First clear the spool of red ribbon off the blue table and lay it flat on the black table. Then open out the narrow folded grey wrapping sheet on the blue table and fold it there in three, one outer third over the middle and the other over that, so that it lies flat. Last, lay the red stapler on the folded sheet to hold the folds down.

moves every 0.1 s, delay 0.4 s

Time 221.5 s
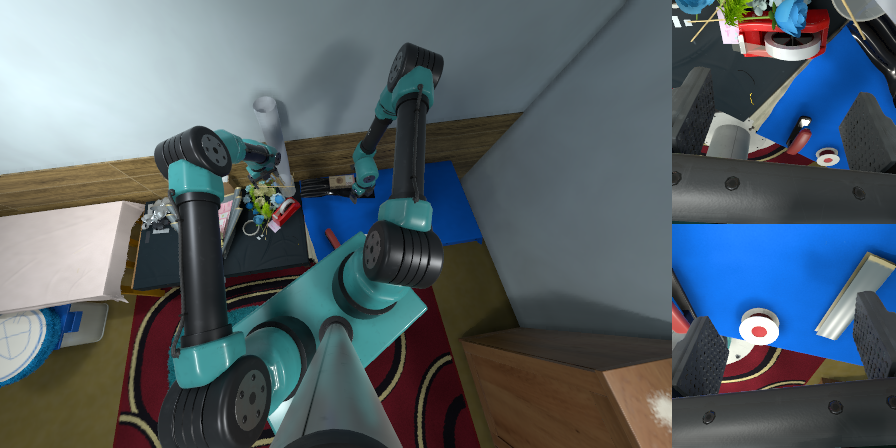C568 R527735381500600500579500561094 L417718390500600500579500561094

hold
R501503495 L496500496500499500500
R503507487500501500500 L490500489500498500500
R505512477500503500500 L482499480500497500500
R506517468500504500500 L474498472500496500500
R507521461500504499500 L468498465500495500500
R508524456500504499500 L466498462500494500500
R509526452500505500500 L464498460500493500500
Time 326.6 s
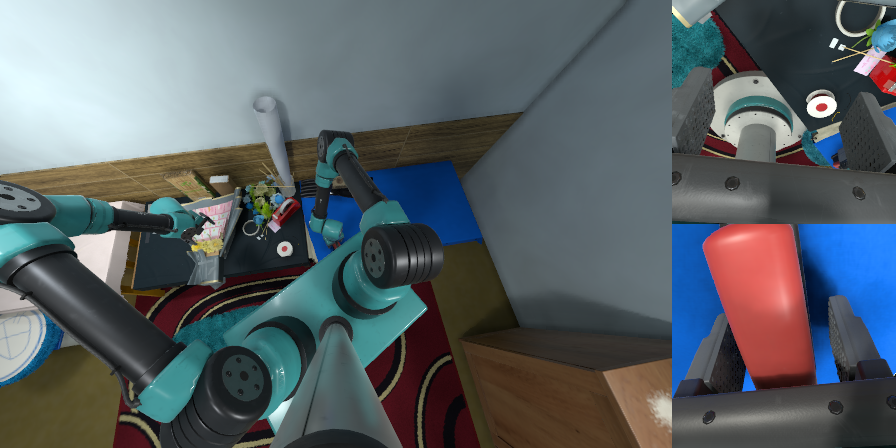C568 R493783336500600500414500449057 L359714326500600500553500585094

hold
R500500500500500500495
hold
R500500500500500500495
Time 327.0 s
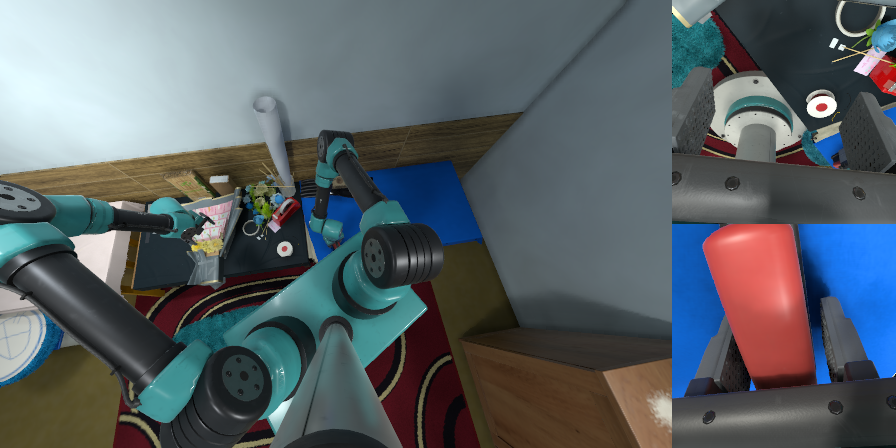C568 R493783336500600500414500449047 L359714326500600500553500585094

hold
R500500500500500500495
hold
R500500500500500500495
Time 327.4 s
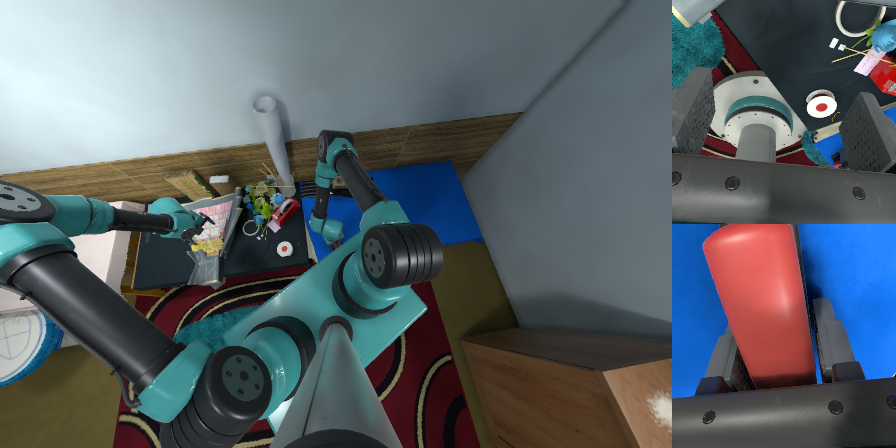C568 R493783336500600500414500449036 L359714326500600500553500585094

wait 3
R500491500
R500480500
R503468501
R507461501500499500500
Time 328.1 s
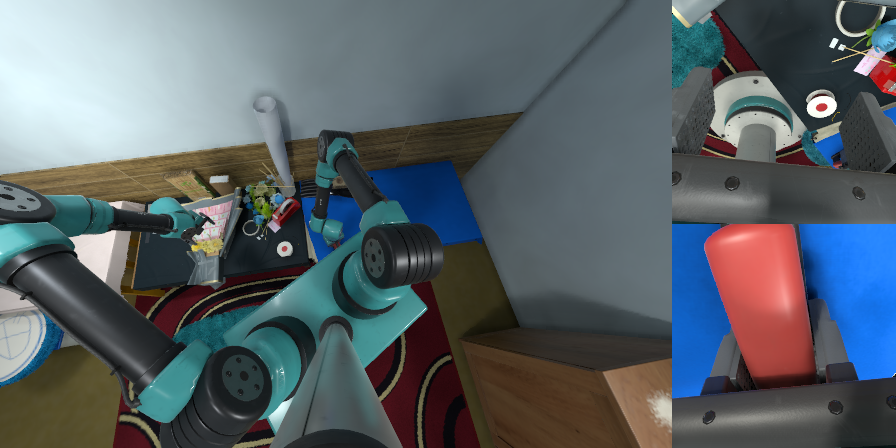C568 R493783336500600500414500449036 L359714326500600500553500585094

R514467504500494500500
R522477506500489500500
R531488509500485500500
R537495510500483500500
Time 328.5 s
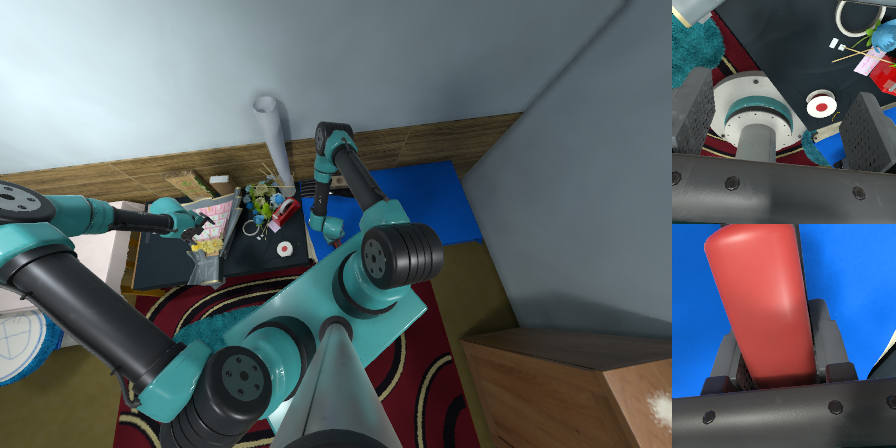C568 R494773336500600500414500449036 L359714326500600500553500585094

R541499510500482500500
R541499511500482499500
R542499512500482499500
R541500511500482500500
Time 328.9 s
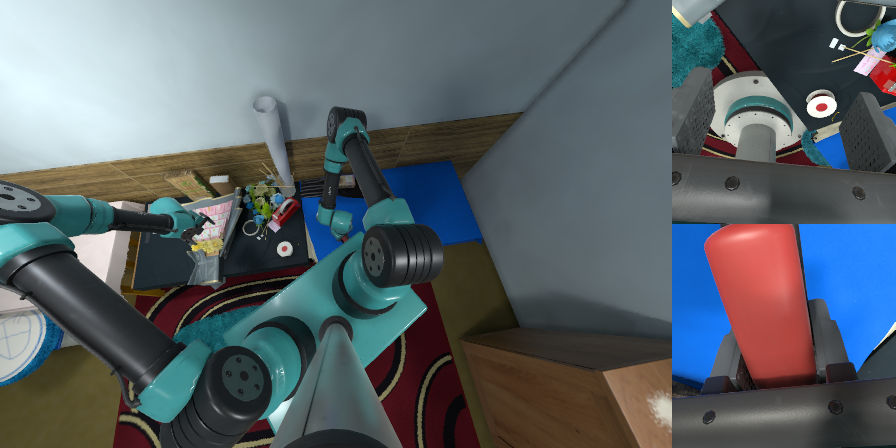C568 R507765340500600500427500432036 L359714326500600500553499584094

R541500511500482500500
R541499511500482499500
R541499512500482499500
R541499511500482500500
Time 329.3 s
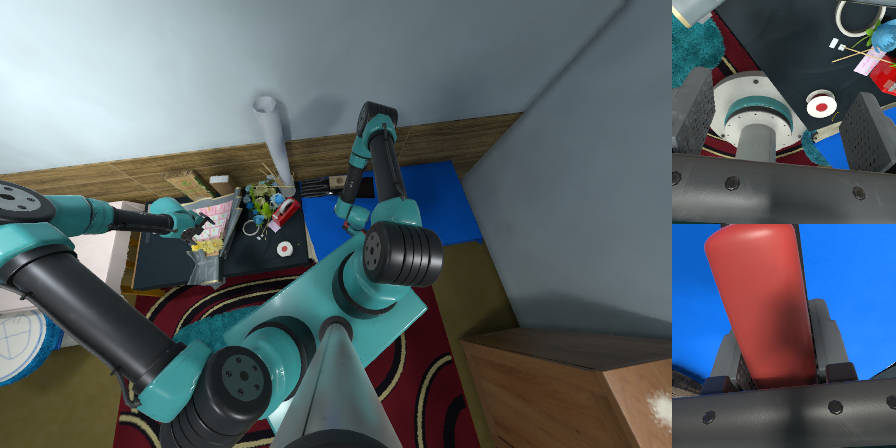C568 R523765344500600500446500416036 L359714326500600500553500585094

R541499511500482500500
R542499512500482500500
R541499511500482500500
R541500511500482499500
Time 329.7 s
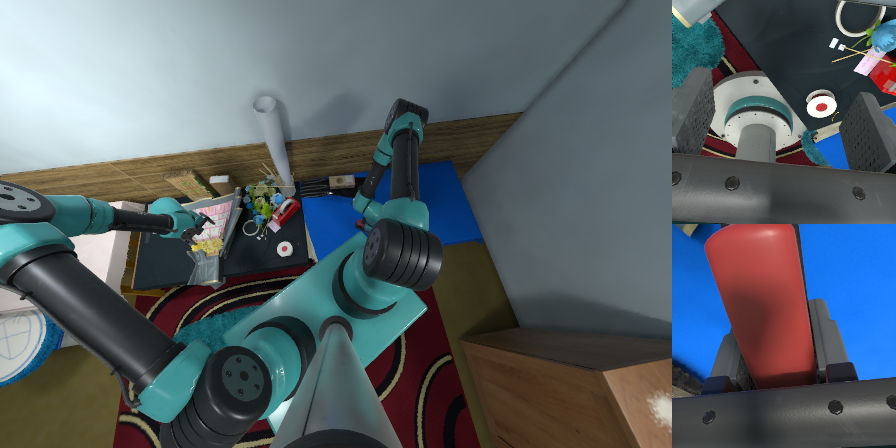C568 R543765349500600500474500403036 L359714326500600500553499585094

R540502510499482499500
R537505510500483500500
R524510507500489500500
R512512503500495500500
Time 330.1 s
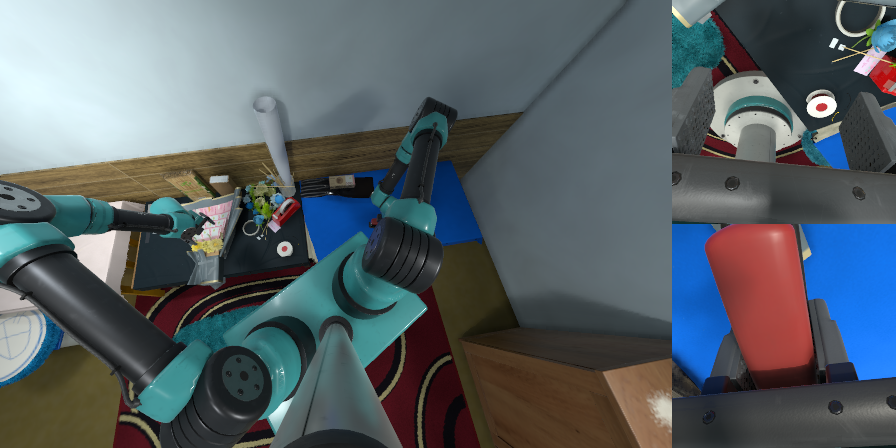C568 R561765354500600500502500400036 L359714326500600500553499585094

R505508501
hold
R500500501
hold
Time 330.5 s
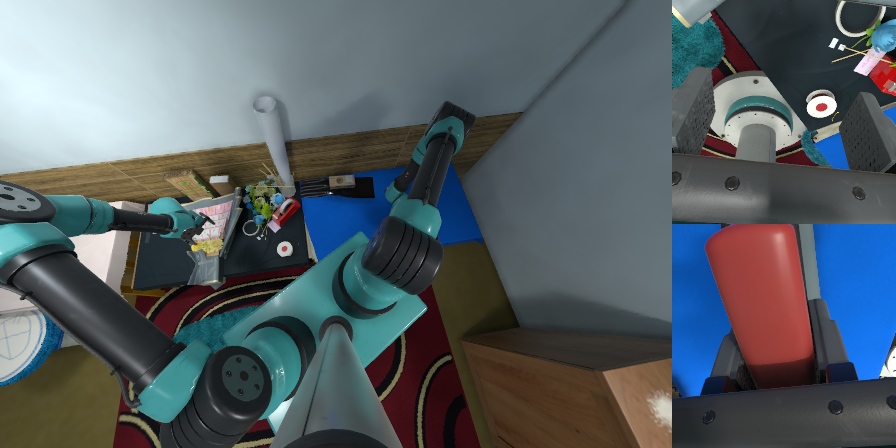C568 R572768358500600500519500402036 L359714326500600500553500585094

R499500500
R500505500
R500512500500499500500
R500514500
R500514500
R500513500
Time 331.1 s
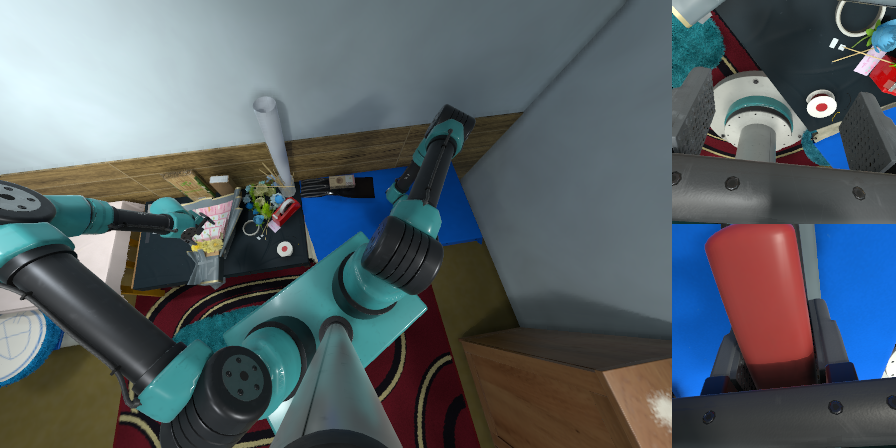C568 R573770358500600500519500402036 L359714326500600500553500585094

R500512500
R500510500
R500509500
R500505500
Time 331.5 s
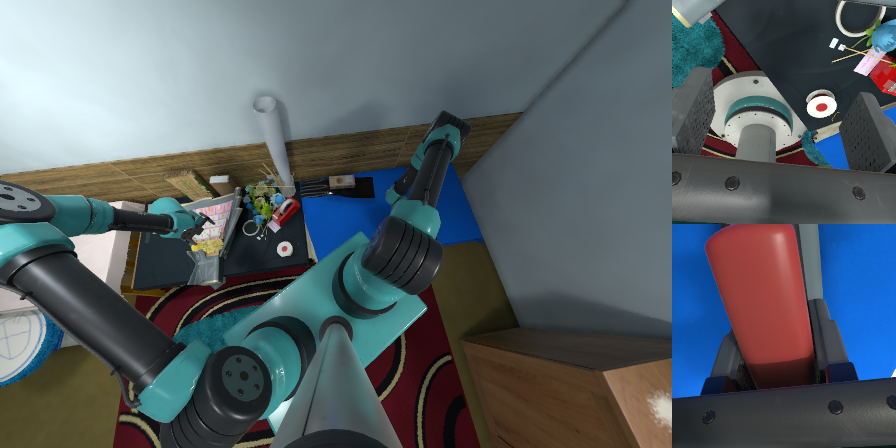C568 R573776358500600500520500402036 L359714326500600500553500585094

hold
hold
hold
R500501500
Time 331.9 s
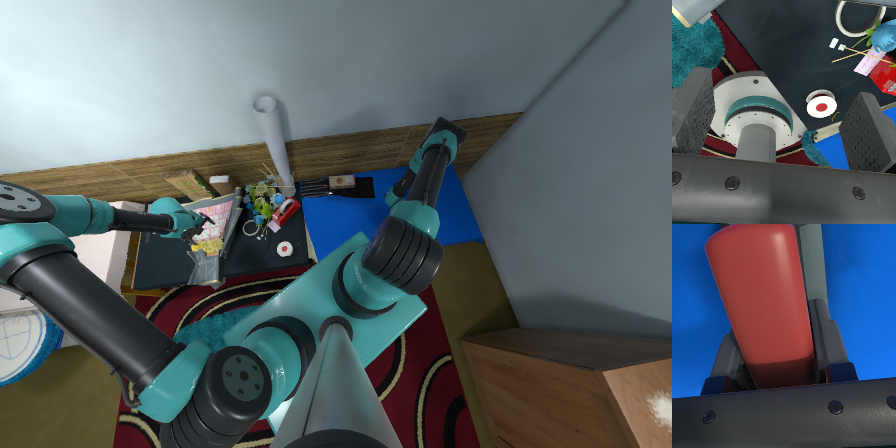C568 R573781358500600500520500402036 L359714326500600500553500585094

R500502500
R500503500
R500504500
R500504500
R500504500
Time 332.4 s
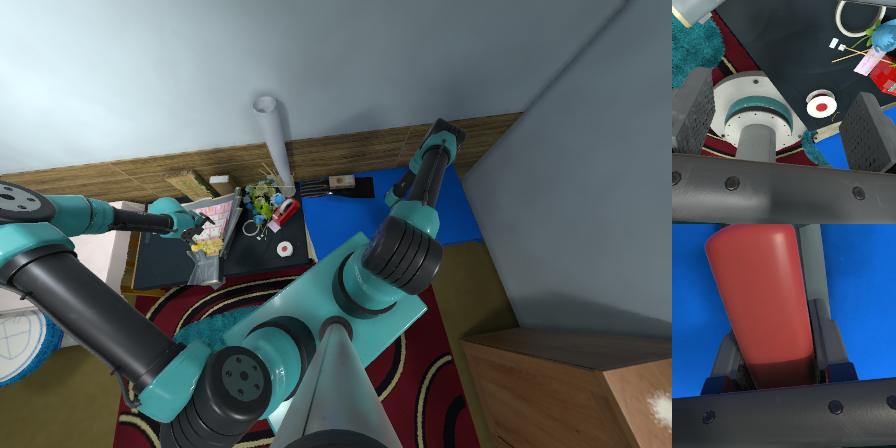C568 R573781358500600500520500402036 L359714326500600500553500585094

R500504500
R500499500
hold
hold
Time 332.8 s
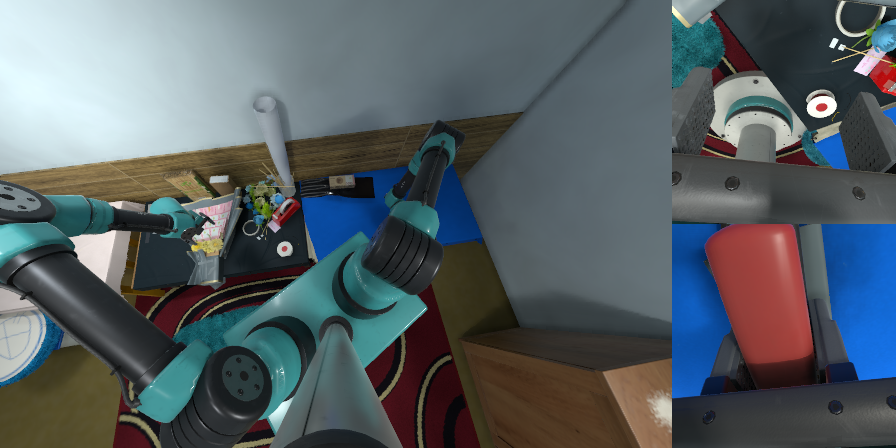C568 R573783358500600500520500402036 L359714326500600500553500585094

hold
hold
hold
R500500500500500500527
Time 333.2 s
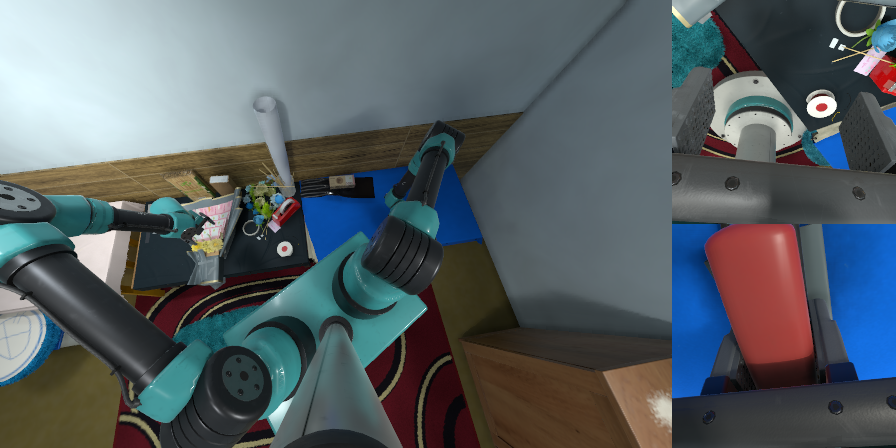C568 R573783358500600500520500402036 L359714326500600500553500585094

R500500499
R500500499
hold
hold
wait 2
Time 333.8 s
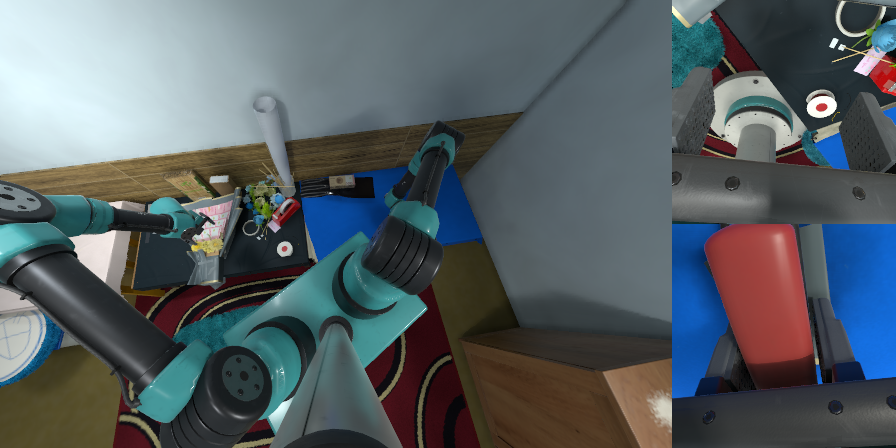C568 R573783358500600500520500402045 L359714326500600500553500585094

hold
R500493500
R500483500
R500472501
R501463500
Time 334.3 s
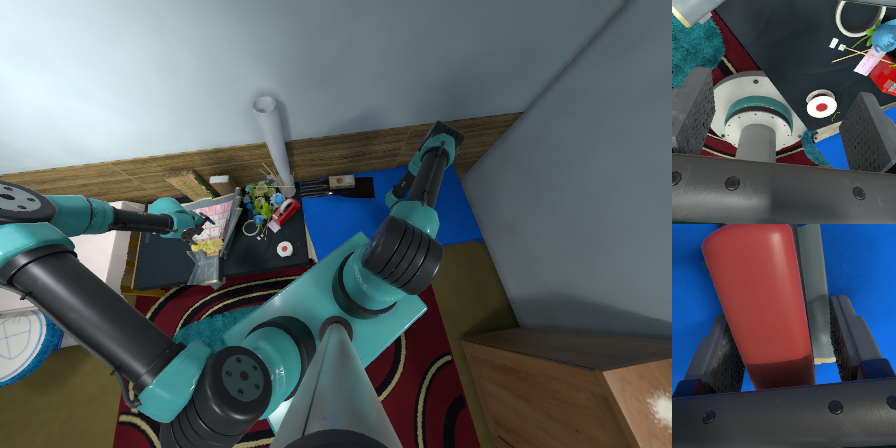C568 R573783358500600500520500402063 L359714326500600500553500585094

R507458499
R514457497
R524462495
R532467493
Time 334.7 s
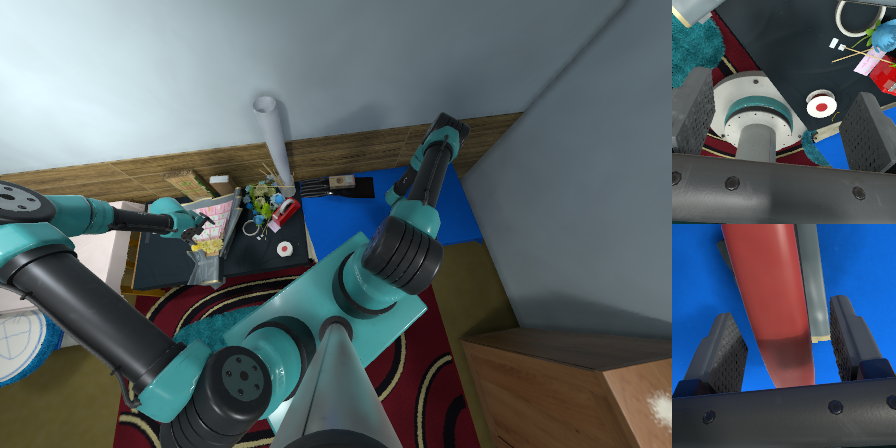C568 R573774358500600500520500402063 L359714326500600500553500585094

R537470492
R537472492
R534475493
R530478494
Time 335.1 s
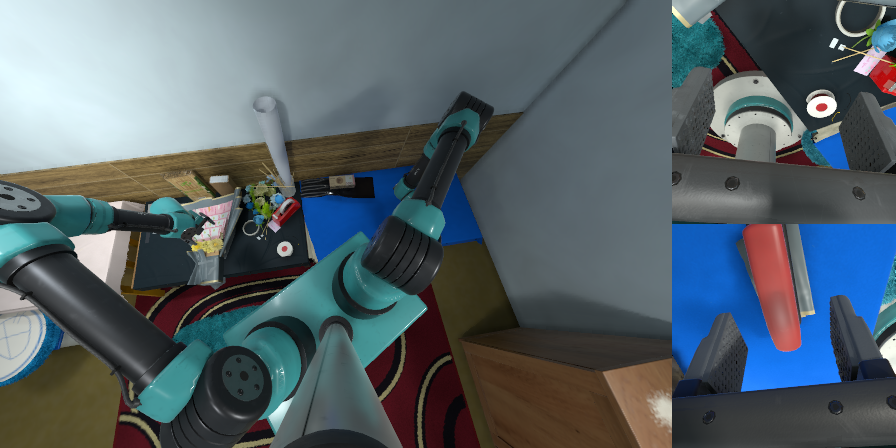C568 R583755356500600500520500402063 L359714326500600500553499584094

R522484495
R514490497
R507495498
hold
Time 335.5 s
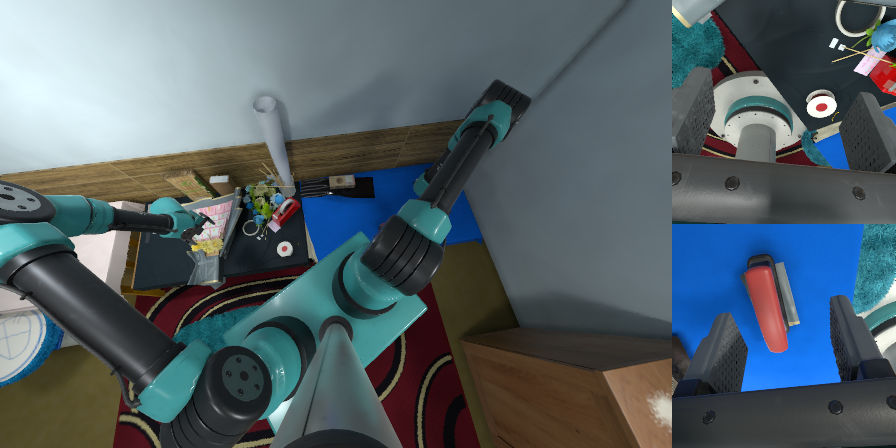C568 R596745353500600500520500402063 L359714326500600500553499585094

hold
hold
hold
hold
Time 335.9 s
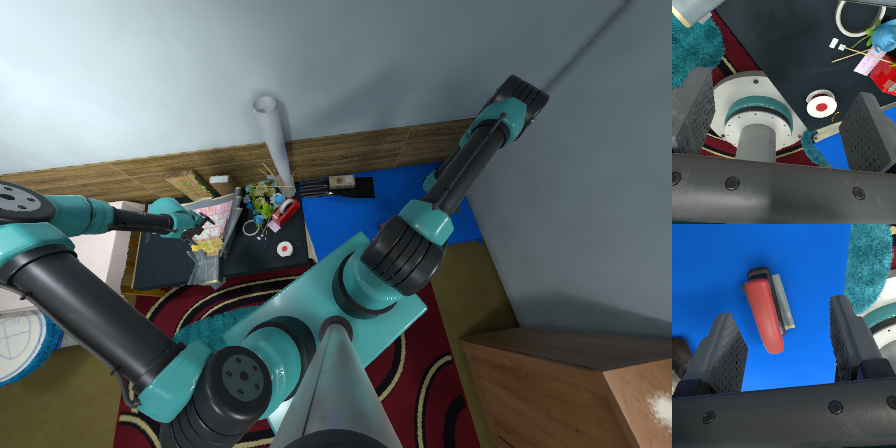C568 R602741352500600500520500402063 L359714326500600500553500585094

hold
hold
hold
hold
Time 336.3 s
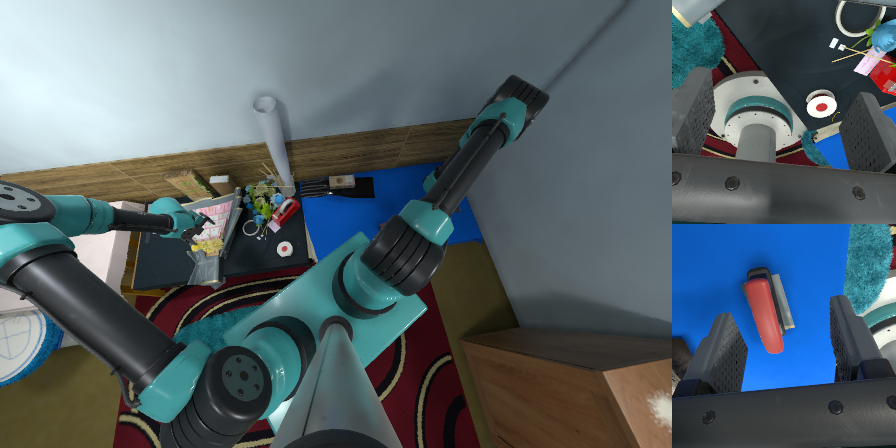C568 R602741352500600500520500402063 L359714326500600500553500585094

hold
hold
hold
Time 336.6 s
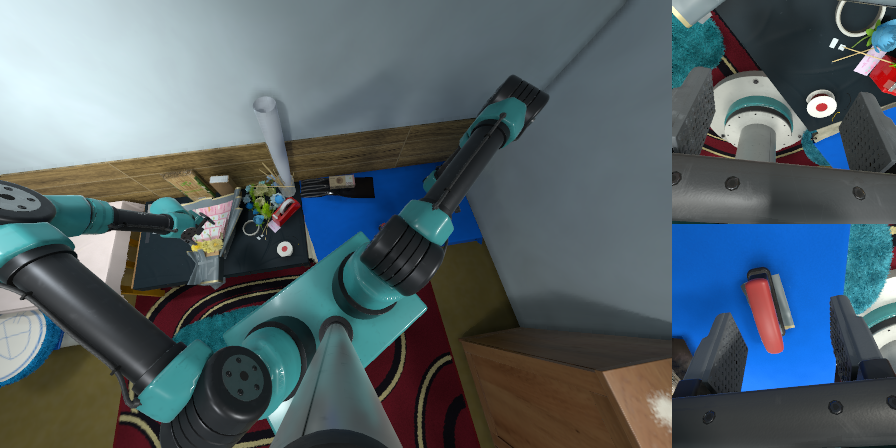C568 R602741352500600500520500402063 L359714326500600500553500585094

hold
hold
hold
hold
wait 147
done
